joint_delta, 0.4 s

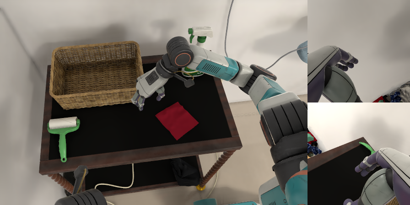R joints -26 44 51 125 74 -84 -20, 318 -448 161, 1 0 -100, 95 32 1, 59, tips 15 11 122, 24 85 123, 6 86 123, -9 31 78, -19 33 71. L joints 92 10 -81 86 53 -88 73, 593 -83 273, 0 0 -100, -100 0 0, 93, tips 15 10 122, 21 -103 119, 4 -105 123, -13 -106 119, -28 -102 98. Torso joints 406. Camera 386 0 943, -9 -49 -87, -99 14 3

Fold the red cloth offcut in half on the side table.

R417394544516541500328495t500503500i500497500m500495500r500500500l501500500 L500499500500499500500500
